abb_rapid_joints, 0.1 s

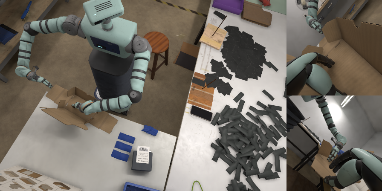R joints 22 77 -39 84 -36 78 41, 420 -331 779, 12 62 -77, 15 76 64, 19, tips 13 24 105, 18 55 105, 4 55 106. L joints 82 31 -79 79 -92 53 123, 499 -57 763, 1 -3 -100, 11 99 -2, 81, tips 13 7 103, 18 -87 105, 4 -87 105. Torso joints 175. Base. Camera 819 378 1992, -42 -4 -91, -30 95 10
T_ROB_R: MoveAbsJ [22.3,77.4,-38.5,83.7,-35.8,78.5,41.1], vmax, fine, tool0;
T_ROB_R: g_MoveTo 18.8;
T_ROB_R: Set_thumb [12.5,23.8,104.7];
T_ROB_R: Set_index [17.7,55.1,105.5];
T_ROB_R: Set_middle [3.8,55.3,105.5];
T_ROB_L: MoveAbsJ [82.0,30.5,-78.7,78.7,-91.8,52.7,122.6], vmax, fine, tool0;
T_ROB_L: g_MoveTo 80.6;
T_ROB_L: Set_thumb [13.0,7.5,103.2];
T_ROB_L: Set_index [17.7,-86.9,104.8];
T_ROB_L: Set_middle [3.7,-87.4,105.1];
Set_torso [174.9];
Set_base [0.0,0.0,0.0];

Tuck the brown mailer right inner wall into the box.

T_ROB_R: MoveAbsJ [23.3,74.1,-40.2,80.9,-37.7,78.5,40.0], vmax, fine, tool0;
T_ROB_R: g_MoveTo 30.0;
T_ROB_R: Set_thumb [12.6,17.7,104.5];
T_ROB_R: Set_index [17.8,61.1,105.3];
T_ROB_R: Set_middle [3.9,60.6,105.4];
T_ROB_L: MoveAbsJ [81.9,29.8,-79.6,77.5,-92.2,53.1,122.5], vmax, fine, tool0;
T_ROB_L: g_MoveTo 67.2;
T_ROB_L: Set_thumb [13.8,3.6,104.0];
T_ROB_L: Set_index [17.6,-87.0,104.7];
T_ROB_L: Set_middle [3.4,-74.4,107.1];
Set_base [-0.1,-0.1,0.0];
